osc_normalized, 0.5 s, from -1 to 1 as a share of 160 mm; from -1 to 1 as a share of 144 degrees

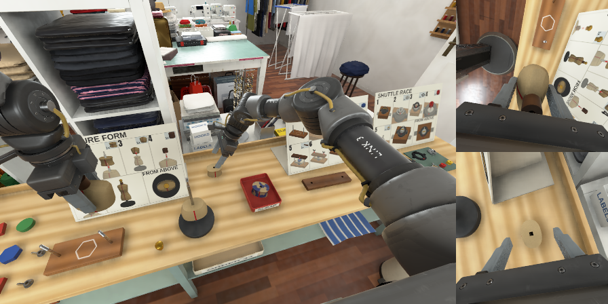R 676 -93 93, 1 47 -88, 100 -3 0, 78. L 413 218 315, 0 0 -100, 100 5 0, 56. Base. Camera 131 -18 655, 70 -16 -69, -22 -97 0

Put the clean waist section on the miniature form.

[-0.025, 0.061, -0.242, 0.000, 0.000, 0.000, -0.42, 0.000, 0.000, 0.000, 0.000, 0.000, 0.000, 0.17, 0.000, 0.000, 0.000]
